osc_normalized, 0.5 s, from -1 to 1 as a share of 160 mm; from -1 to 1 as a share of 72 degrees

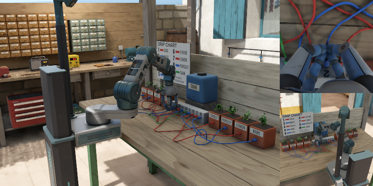R 609 116 890, 2 0 -100, 67 74 1, 3, tips 0 -10 159, 12 0 159, 0 13 159, -12 0 159. Base. Camera -435 -1427 1466, 45 86 -24, 88 -48 -3

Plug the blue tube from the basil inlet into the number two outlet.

[0.103, 0.002, -0.004, -0.001, -0.031, 0.002, 1.00, 0.000, 0.000, 0.000, 0.000, 0.000, -0.006, 0.000, -0.004, -0.008, 0.000, 0.000, 0.000, -0.001, 0.000, 0.001]
